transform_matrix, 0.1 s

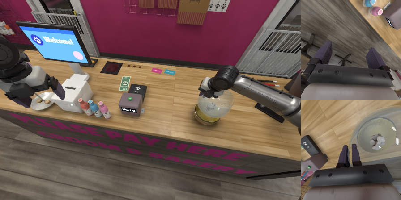R 526 -421 185, 33 -3 -94, -68 -70 -21, 10. L 581 231 357, 0 0 -100, 0 -100 0, 94. Camera 230 -24 678, 56 -19 -80, -32 -95 0
right matrix: 0.651 -0.684 0.328 0.526 -0.716 -0.697 -0.032 -0.421 0.250 -0.214 -0.944 0.185; gripper: 0.010
left matrix: 1.000 0.001 -0.001 0.581 0.001 -1.000 0.000 0.231 -0.001 0.000 -1.000 0.357; gripper: 0.094

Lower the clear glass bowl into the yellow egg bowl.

right matrix: 0.653 -0.686 0.321 0.525 -0.715 -0.698 -0.039 -0.421 0.251 -0.204 -0.946 0.181; gripper: 0.000
left matrix: 1.000 0.002 -0.001 0.581 0.002 -1.000 0.000 0.230 -0.001 0.000 -1.000 0.357
